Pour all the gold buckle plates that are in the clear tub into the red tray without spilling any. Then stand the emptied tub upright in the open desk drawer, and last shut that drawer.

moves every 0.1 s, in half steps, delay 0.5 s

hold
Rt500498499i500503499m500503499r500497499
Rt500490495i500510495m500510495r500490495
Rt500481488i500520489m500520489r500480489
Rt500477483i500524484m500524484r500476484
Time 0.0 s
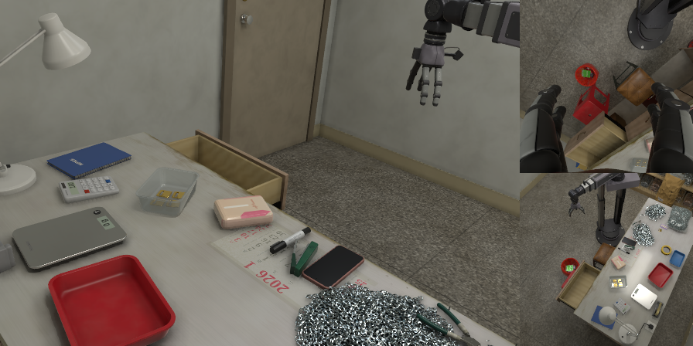C527 R632592586500600500499500400126t518426647i518574647m482574647r482426647e644530564

Rt500481485i500519486m500519486r500481486
Rt500491491i500511491m500511491r500489491
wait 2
R499500502
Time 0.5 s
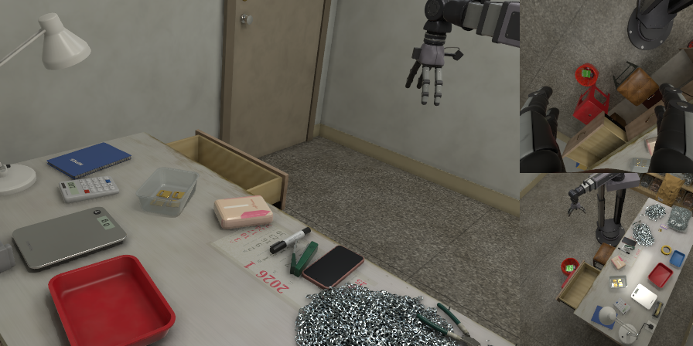C527 R632592586500600500499500400126t518412639i518587640m482587640r482413640e644530564

R483500504499506502500
R461500509496512505500
R431500510491520508500
R412498512487526510500
R393496512484532510500
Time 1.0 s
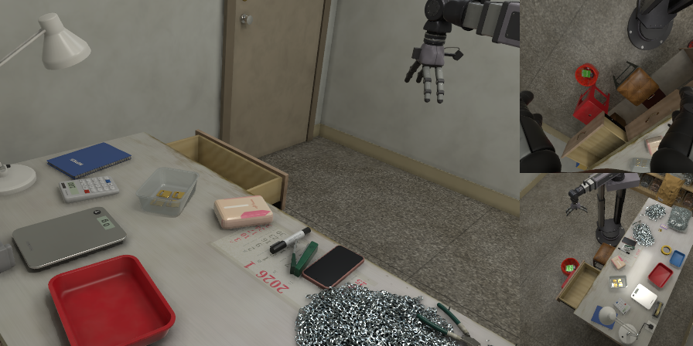C527 R632592586500600500499500400126t518400627i518601629m482601629r482399629e644530564

R379494510481536510500
R374494506479536509500
R367490500477538509500
R366490497476536506500
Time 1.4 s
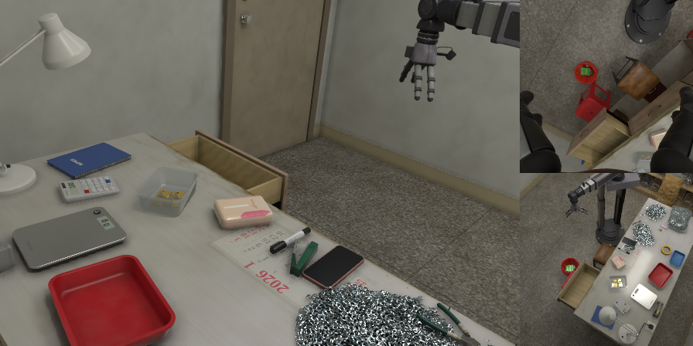C527 R624592587497600497491497400126t518400627i518601629m482601629r482399629e638530567

R363488494475536505500
R366486489475534502500
R366484481473534501500
R372484475473532498500
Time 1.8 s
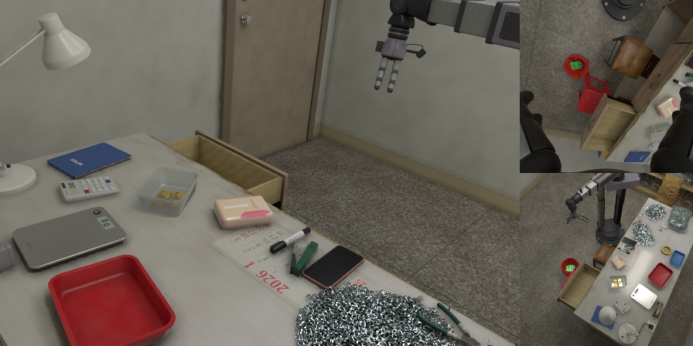C527 R600591589489598486468483407126t518400627i518601629m482601629r482399629e621530576

R370482471471532497500
R376480471471530494500
R376478471470530493500
R378478468471528491500
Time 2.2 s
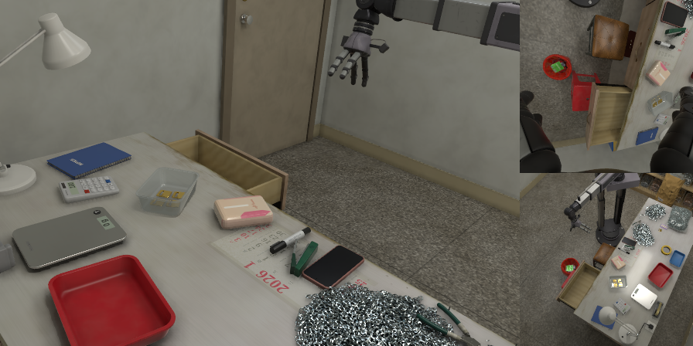C527 R571588587481594473446467423126t518400627i518601629m482601629r482399629e599530584

R375476459469528490500
R380474456469526487500
R387474457469524484500
R383474456470522483500
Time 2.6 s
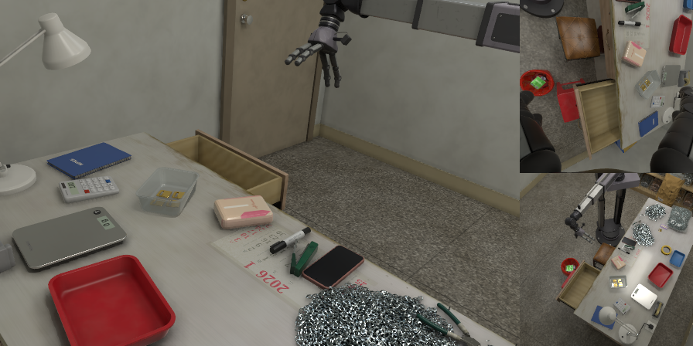C527 R544585580476588460429456445126t518400627i518601629m482601629r482399629e576530587

R378472449469522481500
R377470444468522479500
R385470444470520477500
R384468442470518477500
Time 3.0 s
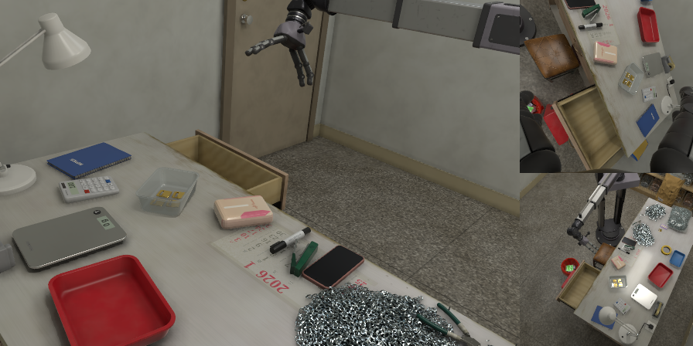C527 R519580572474580446416454471126t518400627i518601629m482601629r482399629e553530588

R386470440471516475500
R395470438472514474500
R408470438474512475500
R422472447477510478500
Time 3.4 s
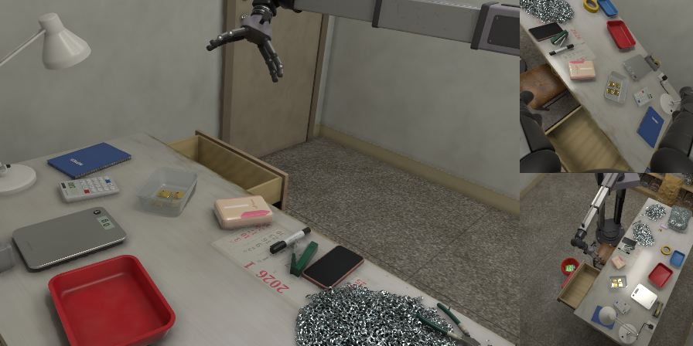C527 R494574561476571434407463494126t518400627i518601629m482601629r482399629e529530587

R437476460481508482500
R455482470486506486500
R467484474489504491500
R480492486
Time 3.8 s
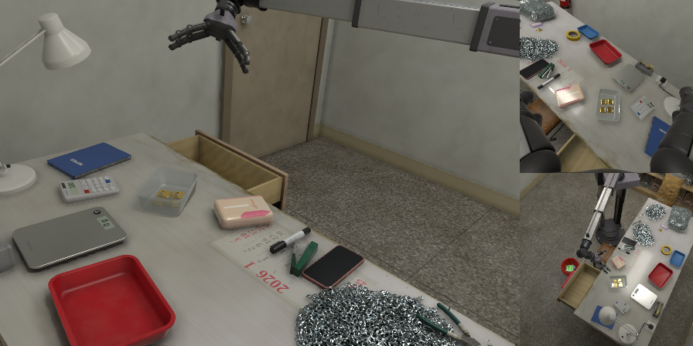C527 R468567546480559422402484513126t518400627i518601629m482601629r482399629e499530580

hold
R502500501500500500500
hold
hold
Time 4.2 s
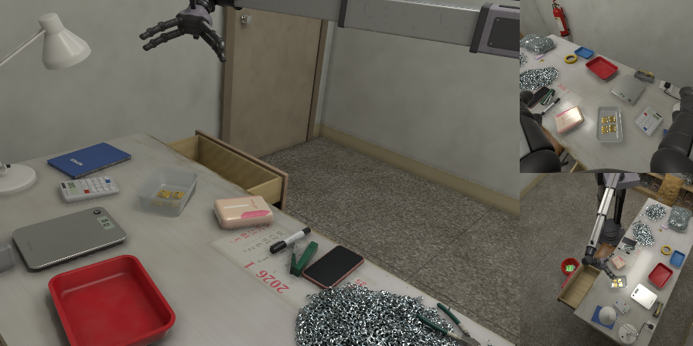C527 R457562538483552416402498518126t518400627i518601629m482601629r482399629e489530578

R500506500
R500512500
R500520500e500520500
R500528500e499528502
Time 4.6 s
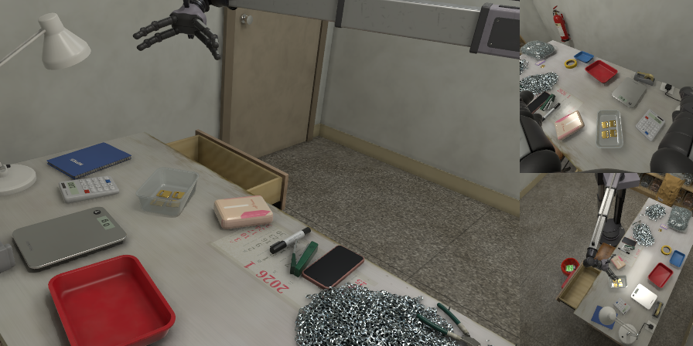C527 R454561536483551415402500519126t518400627i518601629m482601629r482399629e487530577

R500536500e499536502
R499546502e498542499
R499550502e498544499
R500558500e498546496
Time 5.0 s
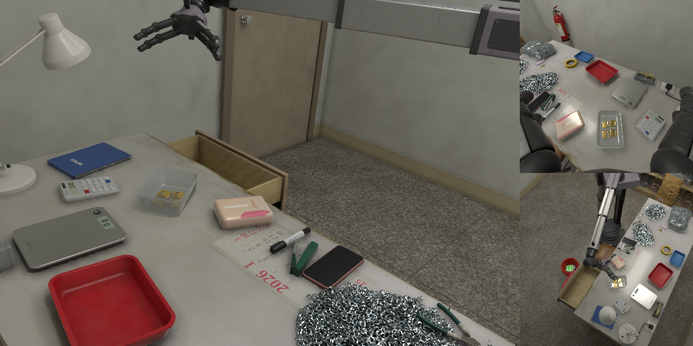C527 R455563536483551415402500519126t518400627i518601629m482601629r482399629e487531577

R500558500e500546494
R500554500e500546497
R500552500e500546500
R500554500e500546497
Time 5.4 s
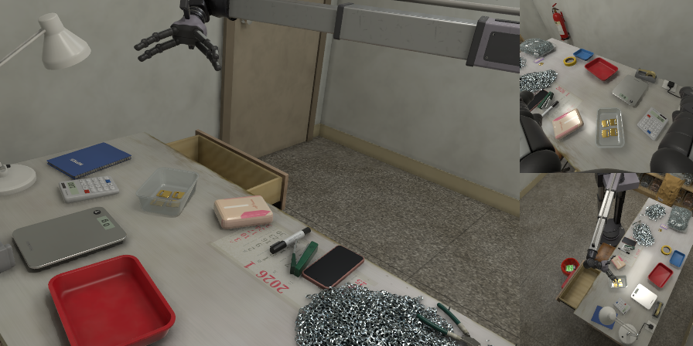C527 R455570536484551416402500519126t518400627i518601629m482601629r482399629e487538577

R500552500e498546499
R500552500e500544500
R500552500e500546500
R500552500e500546500
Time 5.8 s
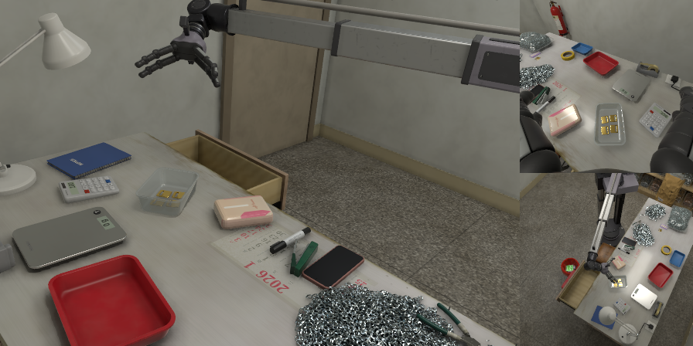C527 R455581537484552416402500519126t518400627i518601629m482601629r482399629e487548576

R500552500e500546500
R500552500e498546499
R500554500e498546499
R500554500e498546499
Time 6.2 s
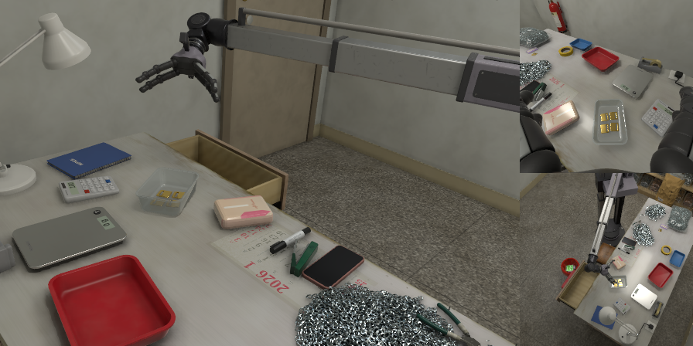C527 R455591537484552416402500519126t518400627i518601629m482601629r482399629e487558576

R500552500e500546500
R500552500e500546500
R500552500e500546500
R500552500e500546500
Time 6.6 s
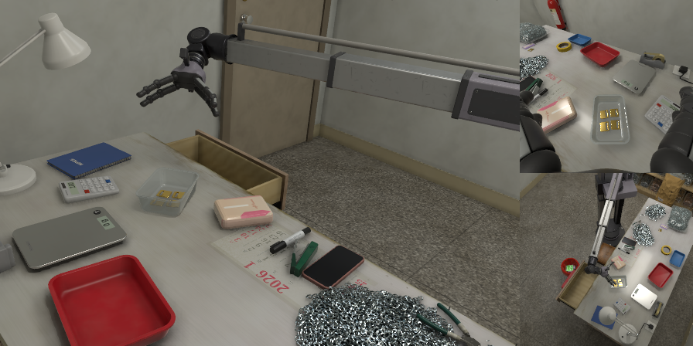C527 R455601537484552416402500519126t518400627i518601629m482601629r482399629e487568576

R500552500e500546500
R500552500e500546500
R500554500e498546499
R500552500e500546500
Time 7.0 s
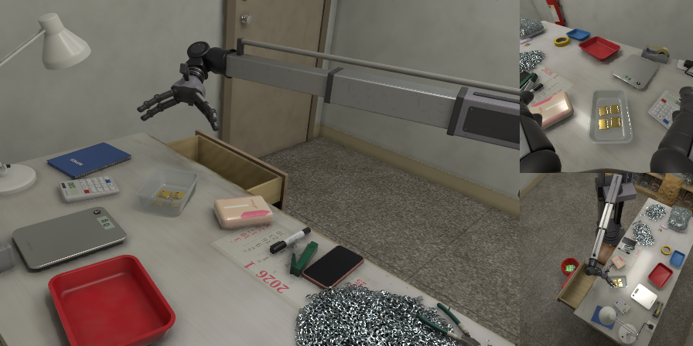C527 R455611537484552416402500519126t518400627i518601629m482601629r482399629e487578576

R500552500e498546499
R500552500e500546500
R500552500e500546500
R500546500e499546502
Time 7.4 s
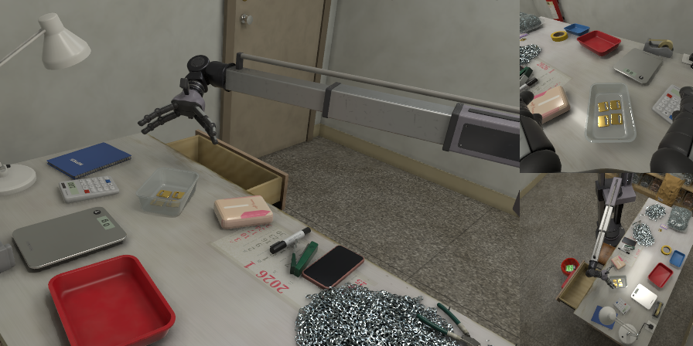C527 R455621537484552416402500519126t518400627i518601629m482601629r482399629e487588576

R500538500e500544503
R500530500e500534503
R500520500e500520500
hold
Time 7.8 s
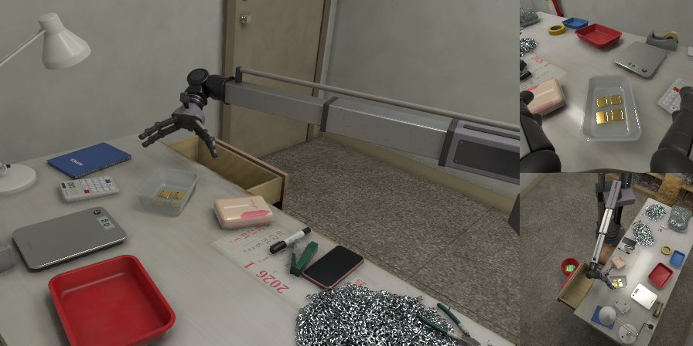C527 R455631536484552416402500519126t518400627i518601629m482601629r482399629e487598576

hold
Rt500501501i500499500m500499500r500501500
R500508500504500498500t500506505i500494504m500494504r500506504
R497514500508500499500
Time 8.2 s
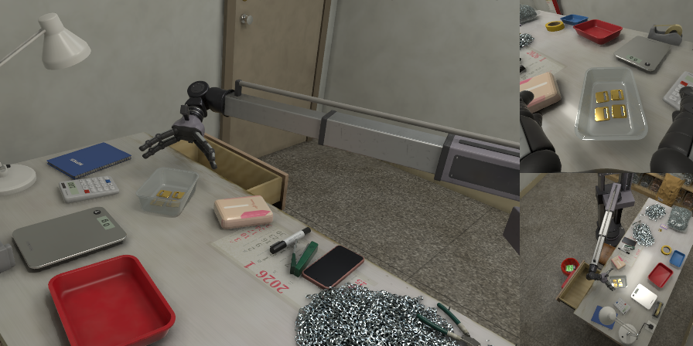C527 R455639536483551415402500519126t518400627i518601629m482601629r482399629e487608577

R496524499514500499500t500505505i500495503m500495503r500505503
R497534500519500496500t500502501i500495503m500495503r500505503
R497542500525500495500t500501501i500498501m500498501r500502501
R502544501526500494500t500506505i500494504m500494504r500506504
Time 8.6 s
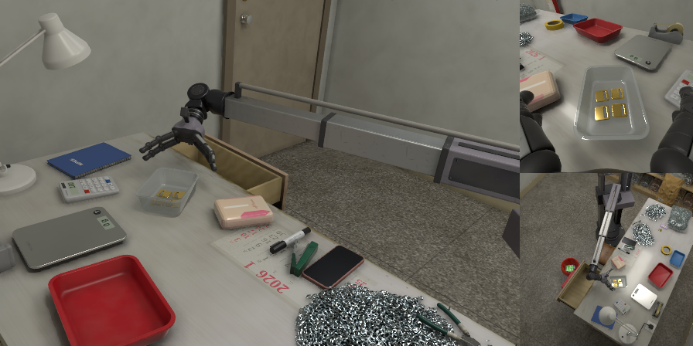C527 R455640536483551415402500519126t518400627i518601630m482601630r482399630e487608577

R499538502525500495500t500510508i500490507m500490507r500510507
R497532503521500497500t500502501i500495503m500495503r500505503
R497522503515500497500t500501501i500497502m500497502r500503502
R500514500510500498500t500504503i500495503m500495503r500505503
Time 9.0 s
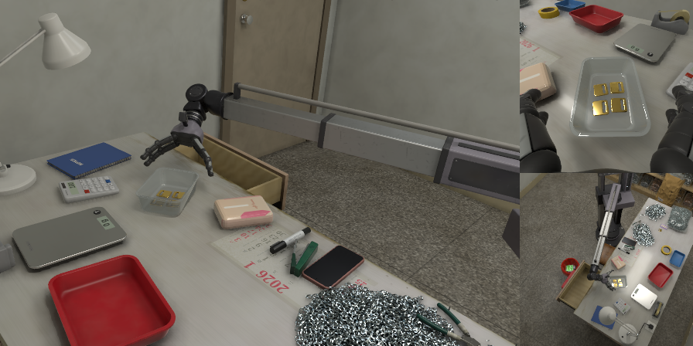C527 R454645537484559421402500519126t518406633i518594634m482594634r482406634e486608574

Rt500511507i500489507m500489507r500511507
Rt500512507i500488507m500488507r500512507
Rt500510505i500489505m500501499r500511505
R500500503t500508503i500489502m500505497r500511502
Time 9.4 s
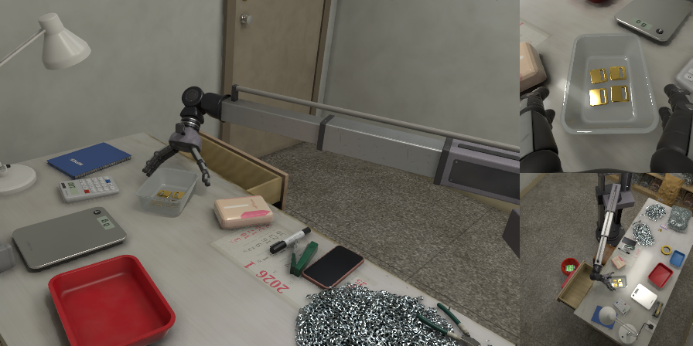C527 R454653537486572432402500519126t518413639i518586639m482586639r482414639e485608568

R500496497497500500500i500489501r500498499
R500496497t500505500i500488500
R500498500t500505500i500501500
Rt500507500i500503500
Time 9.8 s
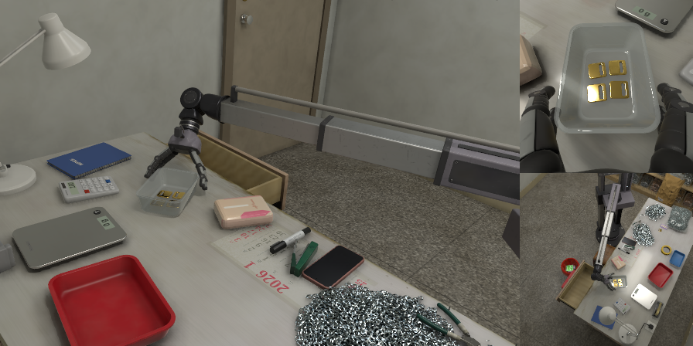C527 R454655538487575435402500519126t518421644i518578644m482579644r482422644e484608567

R500500503t500505501i500495501m500497502r500501501
Rt500505502i500481502m500487505r500512504
Rt500512504i500470502m500476508r500523507
Rt500518504i500469502m500473507r500526506
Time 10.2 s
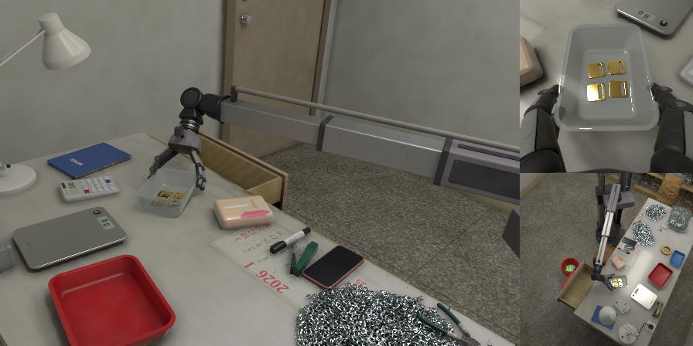C527 R454654537487574434402500519119t518430647i518565646m482583641r482424645e484608567

Ri500469502m500482505r500519505
R500490500t500518503i500468502m500488503r500516504e500490500
R500474500m500490503r500514504e501474498
R500456500t500517503e502460501
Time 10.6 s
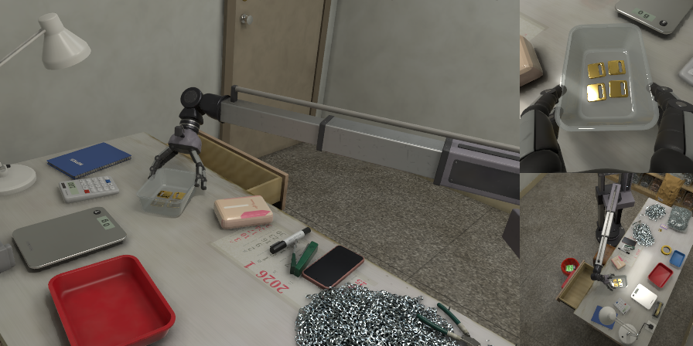C527 R454654538487574434402500519115t518434647i518565646m482580643r482424645e484608567

R500444500t500516502e502454504
R500442500e502454504
R500446500e500454503
R500454500t500518503i500467502r500513504e500454497
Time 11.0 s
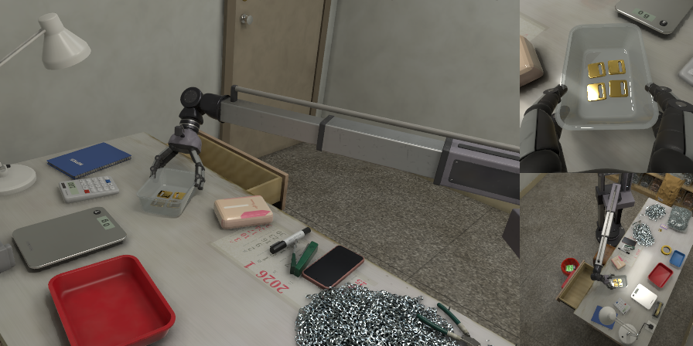C527 R454654538487574434402500519113t519435648i518564646m482567647r482432647e484608567

R500472500e498468496
R501488498500500500500t500517503
hold
R500500500
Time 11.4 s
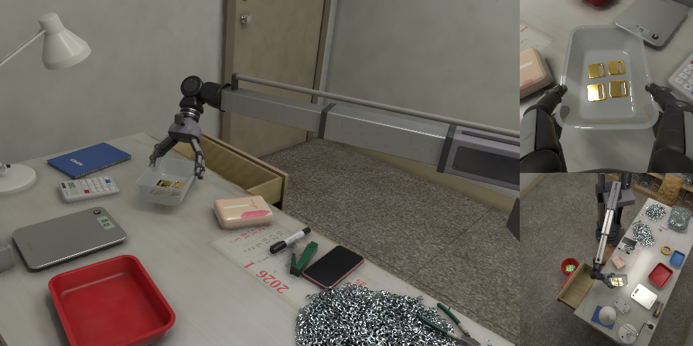C527 R454644538487573433402500519114t519435648i518564646m482567647r482432647e484599568

hold
hold
R502496486497498500500
R507492470494498498500
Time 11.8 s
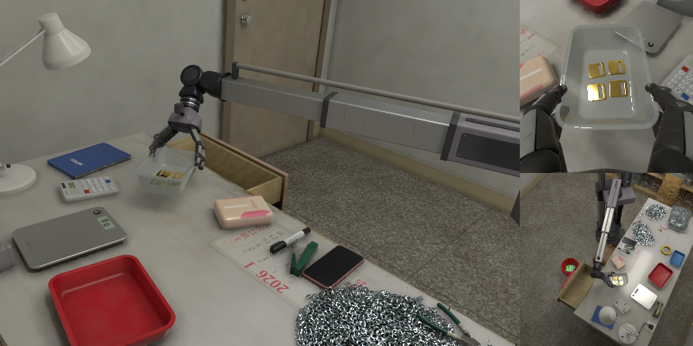C527 R454638538487574434402500519114t519435648i518564647m482567647r482432647e484592567

R510488448491498495500i500466502
R510482430487498494500
R512480408485498490500
R514482394486500486500r500513503
R517480378486500483500
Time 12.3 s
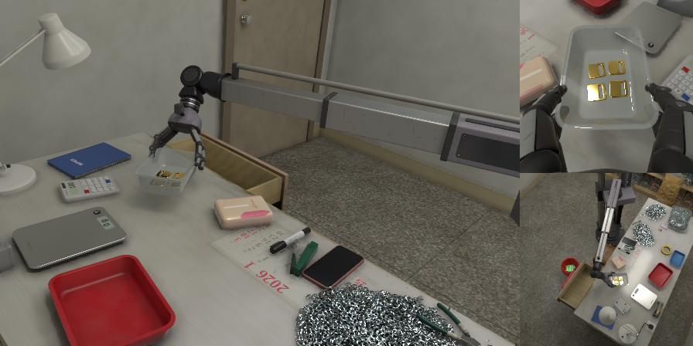C527 R454637536488573433402500518114t519435648i518564647m482567647r482431647e484592565

R519478375486502480500
R523482373488502477500
R524484376491504474500i500465501r500511503
R525484380492504472500
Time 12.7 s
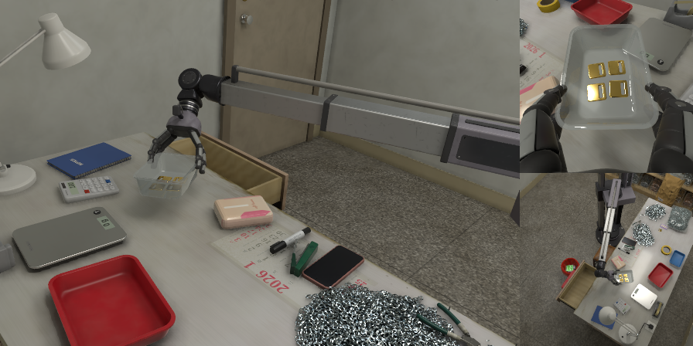C527 R456634523492569428402506517113t519435648i518564647m482567647r482431647e484592557

R522484375492506472500
R527486376495506469500
R525486377496508468500
R528486380497510463500
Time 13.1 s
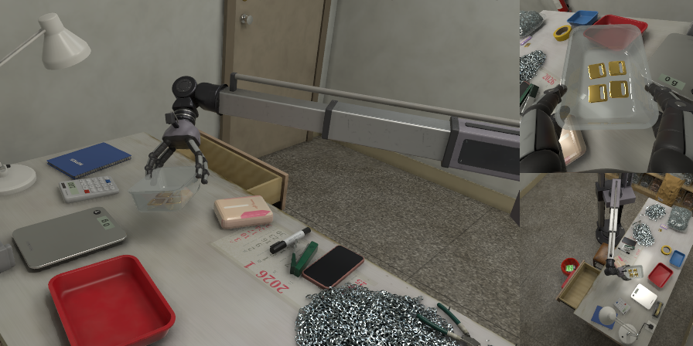C527 R461631496501562422404522517113t519435648i518564647m482567647r482433647e484592536

R526488383500514460500
R524486397501518456500
R517486415502522454500t499517503r501510503
R513488432503524453500
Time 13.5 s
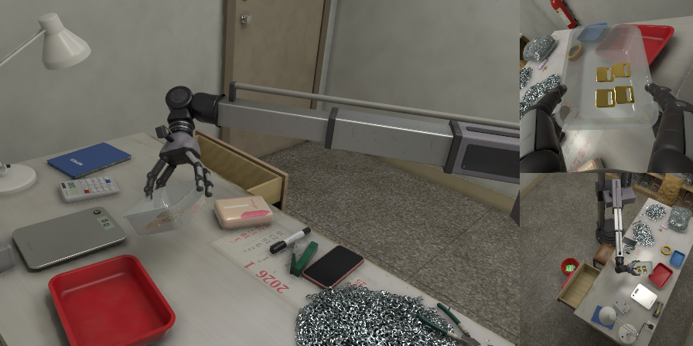C527 R466628471510558419411542519113t519435648i518564647m482567647r482432647e484592515

R511486444503524453500
R505488454503524456500
R500492460505522460500
R496494465505520463500
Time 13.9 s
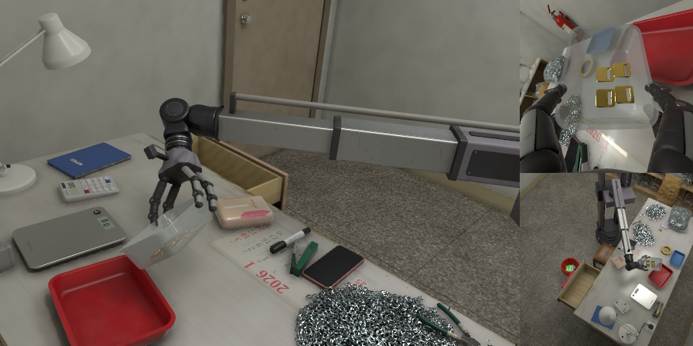C527 R472625447518554418429565527113t519435648i518564647m482567647r482433647e486592494

R496492468504518464500
R490492471504518467500i501464502r501509503
R487496476506518468500
R487498481506516471500
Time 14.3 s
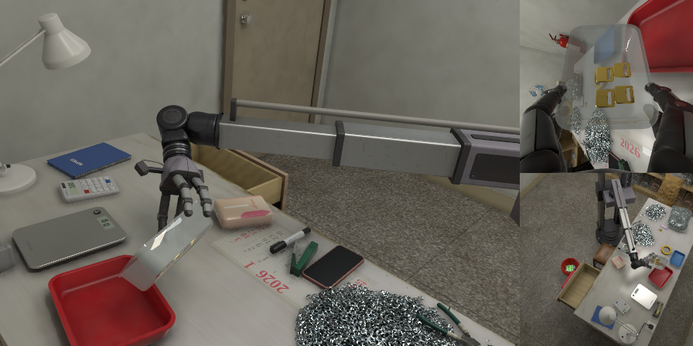C527 R474623434521550416461583540113t518435648i518564647m482567647r482432647e486592483

R493498484505512475500
R493500489504510483500
R495498493502506488500
hold
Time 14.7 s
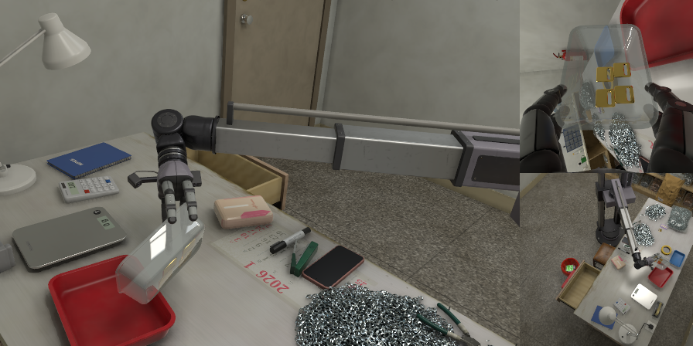C527 R473622426522548415493588547113t518435648i518564647m482567647r482432647e484592476

hold
hold
hold
R498502499503502497500
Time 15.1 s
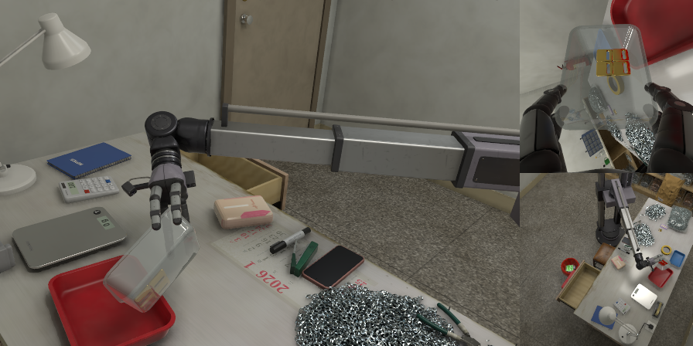C527 R471622423522548415510586551113t518434648i518564647m482566647r482431647e482592474

R497506495505504494500
R490506487506508490500
R484508484508510488500
R480506483507512485500
R480508486509512484500i500463501m500491503r500509503
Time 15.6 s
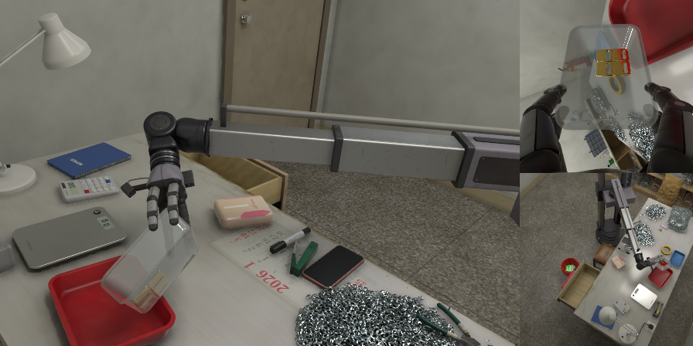C527 R471621423523547415513585551113t518434648i518564647m482566647r482431647e482592474

R482504487507512482500
R485500490506512481500
R484496491503512481500
R482496493503512481500
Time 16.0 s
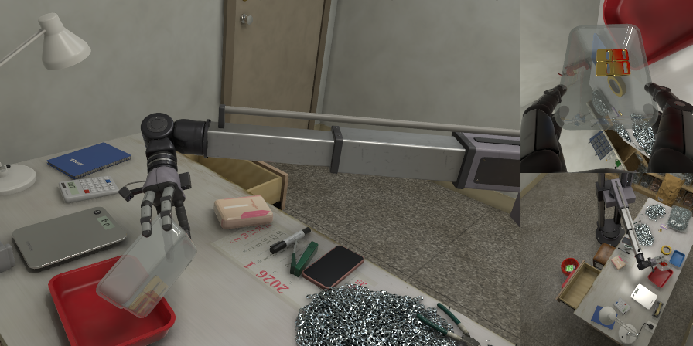C527 R469623421522550416521582554113t518434648i518564647m482566647r482431647e481592472

R480496493503512481500
R480494493501512480500
R480492496501512477500
R477488496499512476500
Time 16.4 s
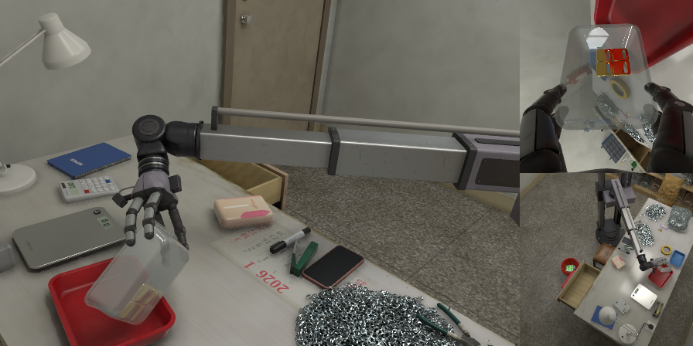C527 R465624418521552417536575556113t518434648i518564647m482567647r482431647e477592469

R470484495498514475500
R469484497498514475500
R472484500498512475500
R470482501496512473500
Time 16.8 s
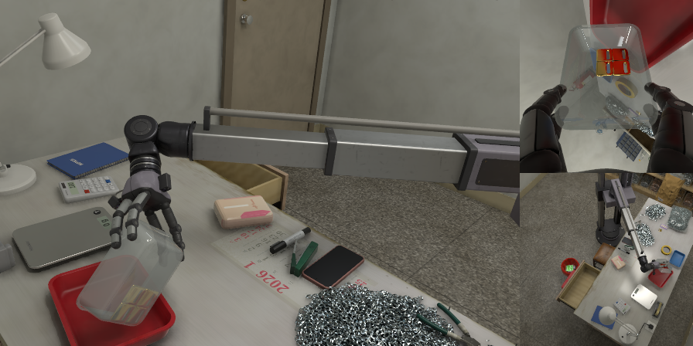C527 R461623416521550416551567553114t518434648i518563647m482567647r482431647e473592468

R471478504495512472500
R468476507494512474500
R471470510491510474500
R468470510491510474500
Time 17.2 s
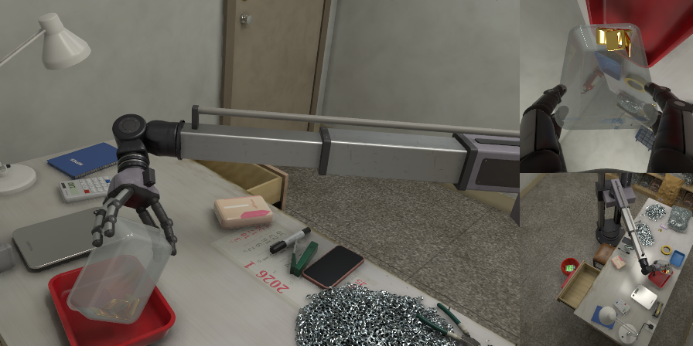C527 R455621416522546414568557547114t518434648i518563647m482567647r482431647e467592468

R470470514491508474500
R476468516489506475500
R483472514490504481500
R485478508492504488500t500517503i500464501m500492502r500510503
